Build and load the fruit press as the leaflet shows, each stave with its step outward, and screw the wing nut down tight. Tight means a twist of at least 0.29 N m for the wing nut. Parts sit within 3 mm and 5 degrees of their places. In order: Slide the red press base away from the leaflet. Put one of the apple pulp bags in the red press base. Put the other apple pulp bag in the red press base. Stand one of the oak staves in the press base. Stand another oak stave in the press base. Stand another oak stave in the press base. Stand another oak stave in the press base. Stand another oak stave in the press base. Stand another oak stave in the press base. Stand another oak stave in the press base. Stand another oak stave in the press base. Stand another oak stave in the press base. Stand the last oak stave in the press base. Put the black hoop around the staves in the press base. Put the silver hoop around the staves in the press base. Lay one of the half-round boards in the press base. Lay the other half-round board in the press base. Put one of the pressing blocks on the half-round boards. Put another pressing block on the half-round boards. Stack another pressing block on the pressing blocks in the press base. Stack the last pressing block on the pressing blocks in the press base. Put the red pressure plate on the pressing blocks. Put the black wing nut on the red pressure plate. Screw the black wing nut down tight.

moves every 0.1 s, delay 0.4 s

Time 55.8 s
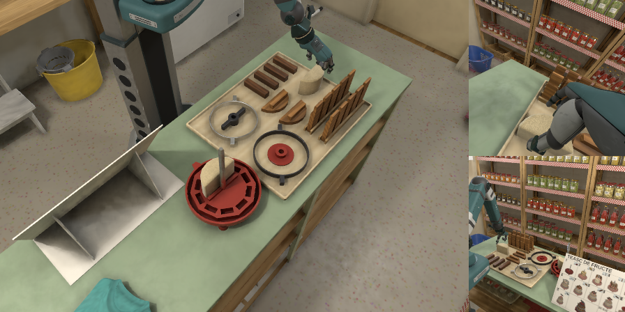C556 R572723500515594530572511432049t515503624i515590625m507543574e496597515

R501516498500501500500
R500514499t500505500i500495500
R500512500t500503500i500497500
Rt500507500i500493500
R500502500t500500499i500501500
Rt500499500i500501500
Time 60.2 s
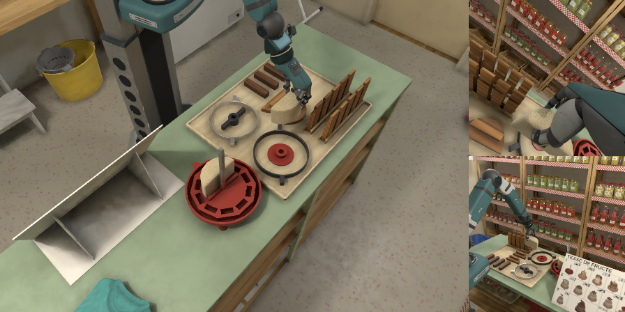C556 R539702435500600507566505425030t515516624i515576626m507545563e472587493

R469495444496499506500
R467496444496498506500
R467498445496498506500
R468503449497498506500
R468510456497499505500
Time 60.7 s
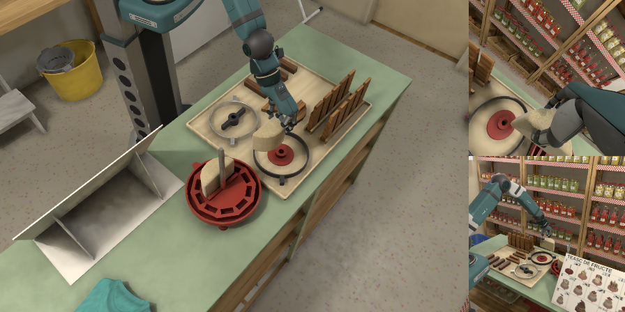C556 R525700407489599500566507425030t515516624i515576626m507545563e468592482

R471517468498500504500
R477523483
R483524494499501501500
R487520500
R491512501
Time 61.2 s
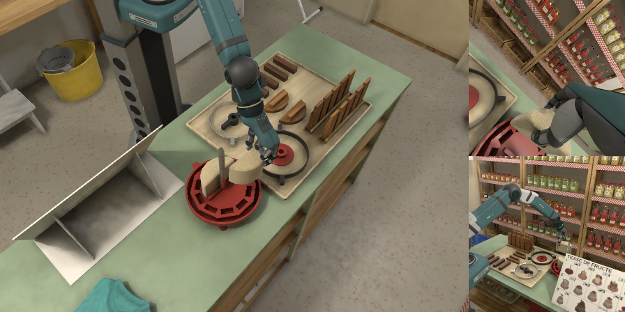C556 R509702382479598495567510427030t515516624i515576626m507545563e464603470

R495505501499500500500
Rt501520496
hold
hold
hold
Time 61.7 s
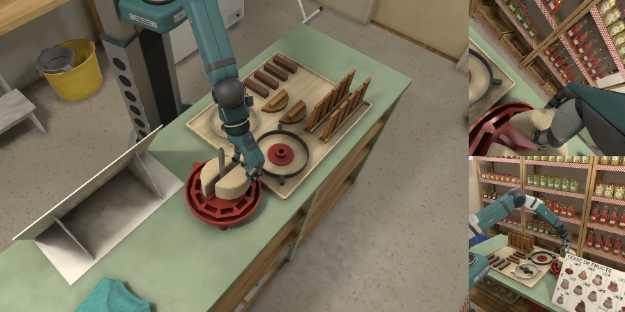C556 R502712379478597494566511426030t515516624i515576626m507545563e463606467

hold
R499498499
R498498499
hold
hold
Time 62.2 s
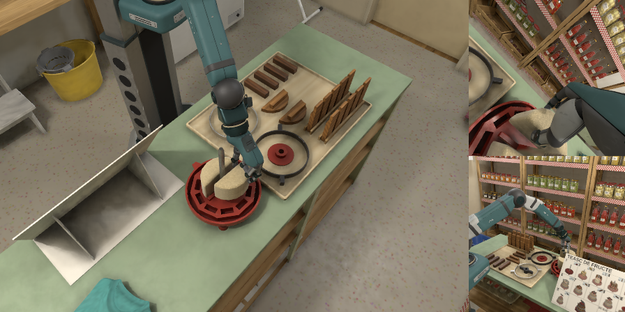C556 R502712379478597494566510426030t515516624i515576626m507545563e463606467

hold
R496505499499499501500
R493511499498499501500
R491515498498499501500
R492514498498499501500
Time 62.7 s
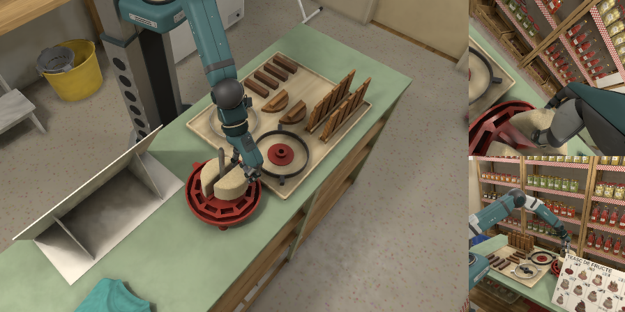C556 R502712379478597494566510426030t515516624i515576626m507545563e463606467

R494512500499499501500
R497509501
R498504501
hold
hold
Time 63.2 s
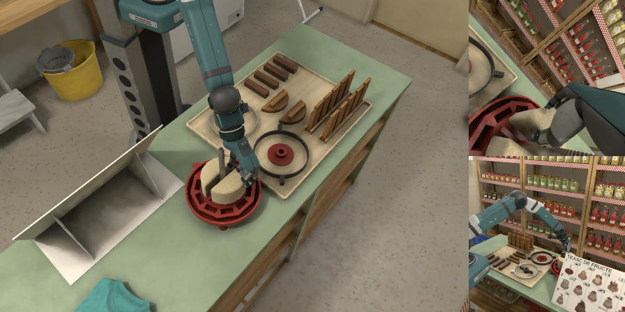C556 R499718378477597491567509427030t515516624i515576626m507545563e462610465

hold
R499500500
R499501500t501515498i502484497
Rt500505499i500494499
R499501500t500499500i500501500
Rt500497500i500503500
Rt500496500i500505500
hold
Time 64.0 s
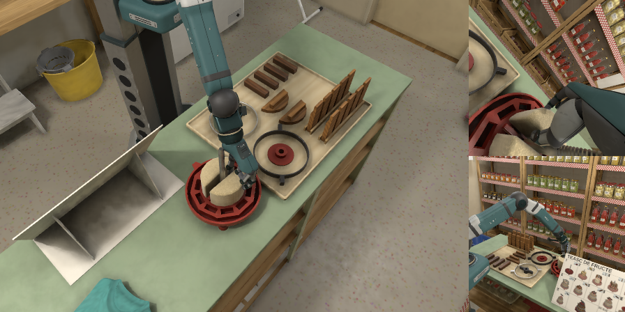C556 R499721379477597491567509427031t515515624i515576626m507545563e462610465

Rt500499500i500503500m500500501
Rm500499505
R500498500m500498507
R500491501m500499507
R501483502m500500506
R503474501500499500500
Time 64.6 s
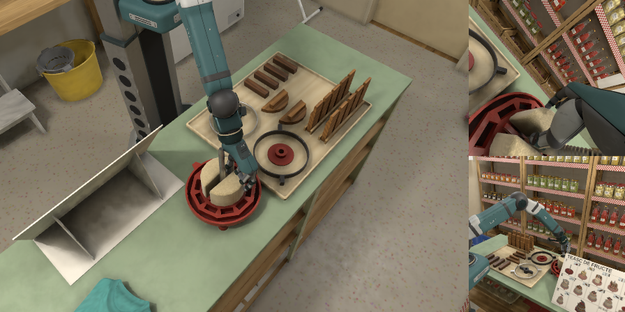C556 R499721379476597491567510427038t515511624i515582626m507544564e462610465

R507469500500497501500
R516466506500492504500m500500501
R525467514501486507500
R534474527501478510500
R539482537501472513500
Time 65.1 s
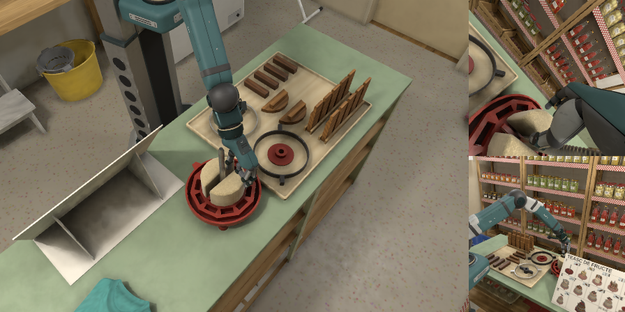C556 R499713379476597490568510427037t515511624i515582626m507543573e462605468

R541489542501469514500
R540493542501468514500
R539495541500467514500
R538495540500467513500t500499500i500501500
R536495541500467513500
